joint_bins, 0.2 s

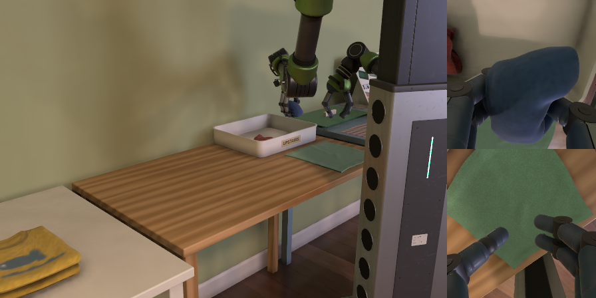R joints -20 -1 114 35 -92 125, 431 -28 162, 0 0 -100, -13 -99 0, 27, tips 0 -22 146, 12 21 146, -12 21 146. L joints -8 21 80 31 -76 127, 628 90 132, 0 0 -100, 50 -87 0, 1, tips 0 6 142, 12 -11 146, -12 -11 146. Torso joints 699. Base. Camera -1176 753 589, 93 -19 -31, -21 -98 -1

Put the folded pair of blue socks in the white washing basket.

128 128 128 128 128 128 55 128 128 128 128 128 128 128 128 128 128 127 109 131 145 117 0 128 128 128 128 128 128 128 128 128 128 128 128 128
